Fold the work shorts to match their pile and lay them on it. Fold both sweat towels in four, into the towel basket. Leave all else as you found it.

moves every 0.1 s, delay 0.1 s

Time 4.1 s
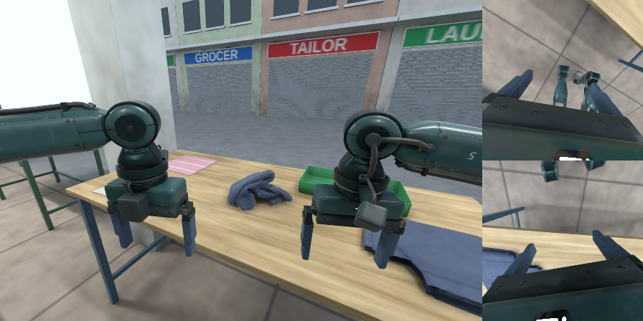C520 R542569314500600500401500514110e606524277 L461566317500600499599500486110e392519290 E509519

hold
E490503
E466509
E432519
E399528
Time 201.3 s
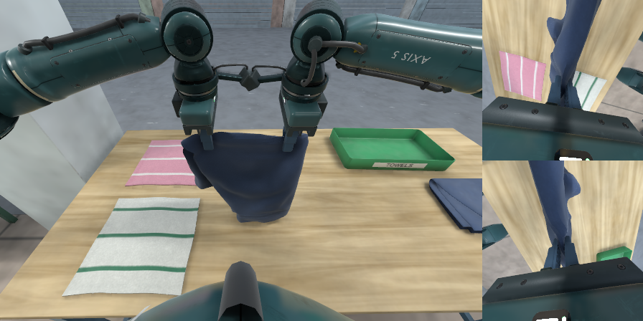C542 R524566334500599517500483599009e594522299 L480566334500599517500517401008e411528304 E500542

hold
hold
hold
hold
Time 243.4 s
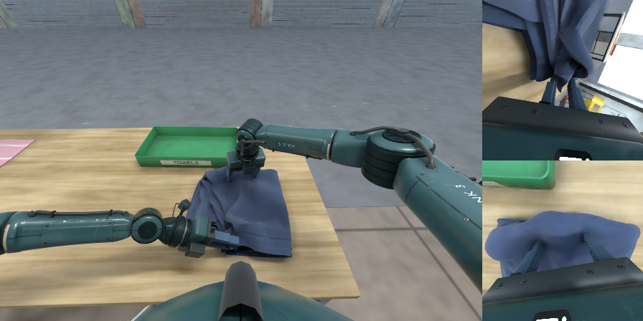C542 R501626365491598518596504527078e563554310 L494625306583555506555417498025e384565279 E500542

L492497501
L490497500
L489497499
L488497499
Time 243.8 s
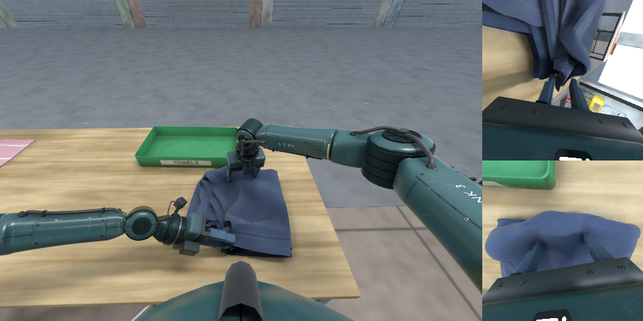C542 R501626365491598518596504527078e563554310 L490623306583555506555417498028e382565277 E500542

L487497499
L488498499
L488498499
L488498499
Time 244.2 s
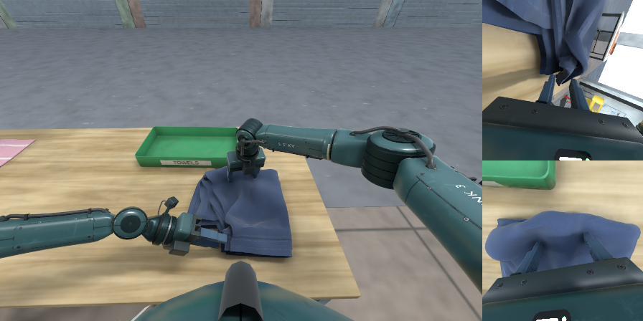C542 R501626365491598518596504527078e563554310 L485622306583555506555417498028e378564272 E500542

L488498500
L490498499
L493499499
L497499500
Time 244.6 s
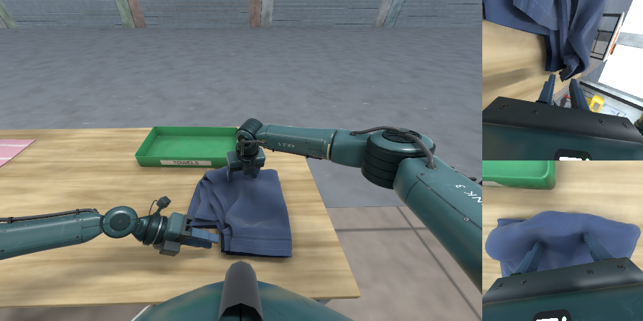C542 R501626365491598518596504527078e563554310 L481621305583555506555417498028e375563268 E500542

hold
hold
R501492500 L493495501501500503500
R502482500 L485488501503502506500
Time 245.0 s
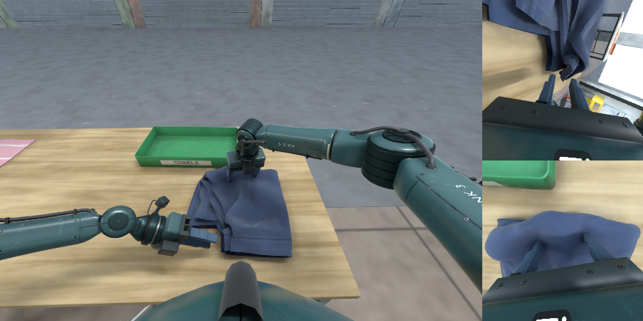C542 R501625365491598518596504527078e563554310 L480621305583555506555417497028e375563267 E500542

R507472498499500500500 L478482502504503510500
R513469496499499499497 L474479503505504513503
R523471493499494498500 L473480504505505513500
R530478490499488497496 L475484504504505511504
